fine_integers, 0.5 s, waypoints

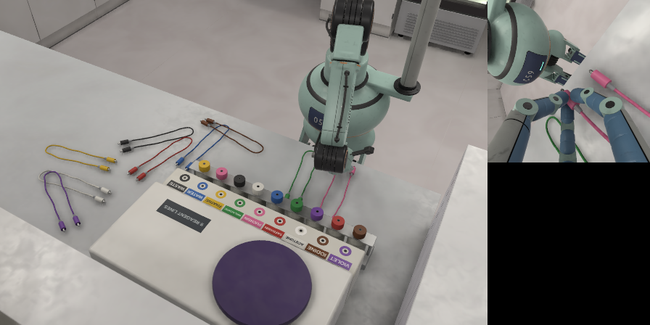R 328 139 45, -74 -8 -67, 66 8 -74, 8, tips 0 -9 147, 12 4 148, -13 5 148. Base. Camera 1360 392 1027, -62 -35 -70, -50 86 1
32826,13873,4537,-16371,-18352,8172,752,0,-907,14716,1193,407,14802,-1260,513,14786,0,0,0

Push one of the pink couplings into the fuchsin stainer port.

34906,12989,8100,-17690,-18887,7331,0,0,-707,14604,97,187,14332,-186,187,14280,-23,21,-3
